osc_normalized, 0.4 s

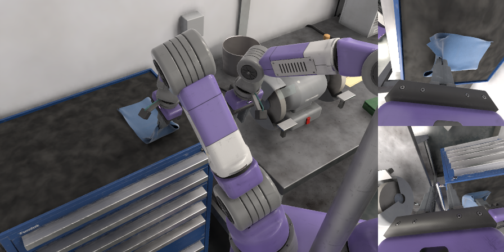R 336 235 1096, 15 15 -98, -71 71 0, 30. L 344 460 1027, 20 22 -95, 65 70 30, 2. Camera -445 188 1808, 70 17 -69, 23 -97 0

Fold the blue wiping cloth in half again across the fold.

[0.000, 0.000, 0.000, 0.000, 0.000, 0.000, 0.36, 0.272, 0.295, 0.109, 0.109, -0.100, -0.001, 1.00]
